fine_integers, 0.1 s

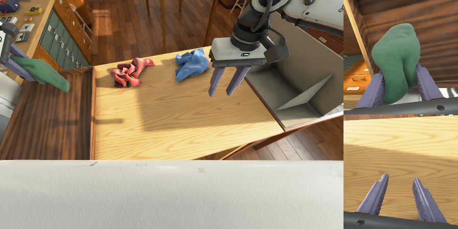R 420 -160 178, 0 0 -100, -8 100 0, 49. L 544 562 145, 17 18 -97, -95 -22 -20, 47. Base. Head 0 60. Camera 137 0 513, 50 0 -87, 0 -100 0
42004,-16024,17810,1257,-31375,1,4932,54410,56160,14545,-22721,17902,-273,4727,0,0,0,14,10459

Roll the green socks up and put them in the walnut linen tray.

42016,-16001,17823,1257,-31371,-2,4932,55876,58034,14133,-22356,17770,-347,4703,0,-8,-1,14,10457
